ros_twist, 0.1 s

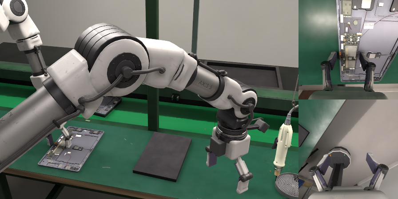R 679 -247 999, 0 0 -100, 0 -100 0, 96. L 440 407 773, 2 -2 -100, 71 -71 3, 65. Camera 213 -701 1574, 43 76 -49, 86 -50 -2

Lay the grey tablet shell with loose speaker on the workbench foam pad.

right_twist: {linear: {x: 0.000, y: 0.000, z: 0.000}, angular: {x: 0.00, y: 0.00, z: 0.00}}
right_gripper: {position: 0.096}
left_twist: {linear: {x: 0.000, y: 0.000, z: 0.000}, angular: {x: -0.01, y: 0.02, z: 0.00}}
left_gripper: {position: 0.025}
